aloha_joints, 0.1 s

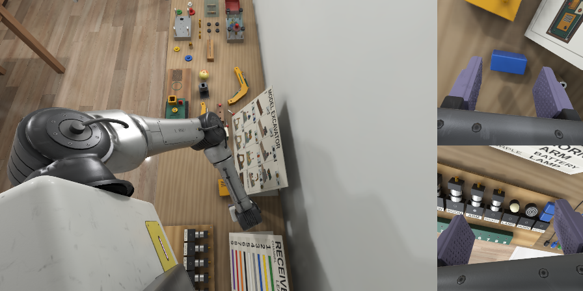R joints -57 2 0 142 0 -86 1, 60 -240 210, -2 -1 -100, 2 -100 1, 94. L joints 41 14 -109 86 37 -80 -8, 292 58 58, 5 27 -96, 98 -20 0, 61. Torso joints 614. Base. Head 61 69. Camera 187 48 937, 18 31 -93, 87 -49 0
[0.720, 0.243, -1.895, 1.504, 0.639, -1.404, -0.139, 0.65, -1.004, 0.034, -0.005, 2.483, 0.004, -1.495, 0.015, 1.00, 0.614, 0.000, 0.000, 0.000, 1.058, 1.202]

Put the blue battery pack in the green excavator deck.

[0.720, 0.242, -1.895, 1.502, 0.639, -1.402, -0.144, 0.65, -1.003, 0.034, -0.005, 2.483, 0.005, -1.495, 0.015, 1.00, 0.614, 0.000, 0.000, 0.000, 1.055, 1.201]
